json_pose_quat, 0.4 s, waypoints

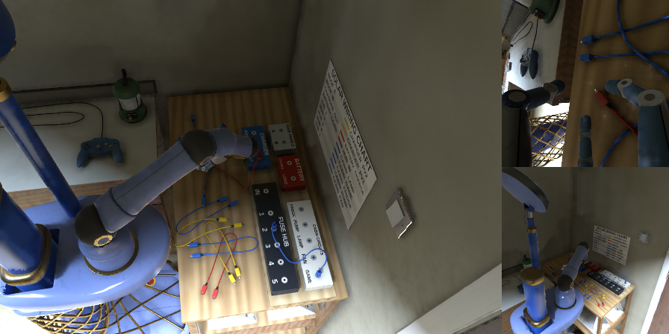R 347 383 838, -66 42 -62, 52 -33 -79, 64, tips 0 -40 147, 35 20 147, -35 20 147. Base. Camera 350 -536 2098, 12 55 -83, 99 -15 4
{"arm": {"position": [0.347, 0.383, 0.838], "rotation": [0.383, -0.787, -0.435, 0.210], "gripper": 0.064, "thumb": [0.000, -0.040, 0.147], "index": [0.035, 0.020, 0.147], "middle": [-0.035, 0.020, 0.147]}, "base": [0.000, 0.000, 0.000]}

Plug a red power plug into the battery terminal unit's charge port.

{"arm": {"position": [0.345, 0.386, 0.828], "rotation": [0.385, -0.788, -0.433, 0.208], "thumb": [0.000, -0.039, 0.146]}}
